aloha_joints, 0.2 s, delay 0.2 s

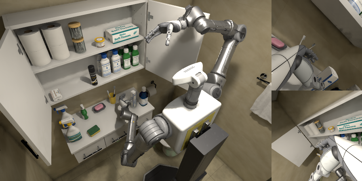R joints 148 78 -75 121 135 -43 104, 322 35 1776, -30 84 -45, 95 28 -11, 104, tips 9 -10 133, 25 112 135, 7 113 135, -11 113 131. L joints 11 16 -34 102 -10 -24 112, 648 31 1090, 40 -89 -22, -91 -41 0, 74, tips 11 -6 134, 25 -96 136, 6 -96 136, -12 -99 131. Torso joints 931. Camera -284 575 2171, 61 -41 -68, -56 -83 0
[0.184, 0.283, -0.592, 1.778, -0.168, -0.410, 1.949, 0.71, 0.011, -0.006, 0.134, 0.025, -0.096, 0.136, 0.006, -0.096, 0.136, -0.012, -0.099, 0.131, 2.583, 1.355, -1.304, 2.104, 2.358, -0.752, 1.822, 1.00, 0.009, -0.010, 0.133, 0.025, 0.112, 0.135, 0.007, 0.113, 0.135, -0.011, 0.113, 0.131, 0.931]

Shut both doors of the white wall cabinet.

[0.188, 0.332, -0.599, 1.802, -0.162, -0.410, 1.986, 0.73, 0.011, -0.004, 0.134, 0.025, -0.097, 0.136, 0.006, -0.097, 0.136, -0.011, -0.098, 0.131, 2.583, 1.354, -1.304, 2.103, 2.358, -0.753, 1.821, 1.00, 0.009, -0.010, 0.133, 0.025, 0.112, 0.135, 0.007, 0.113, 0.135, -0.011, 0.113, 0.131, 0.931]
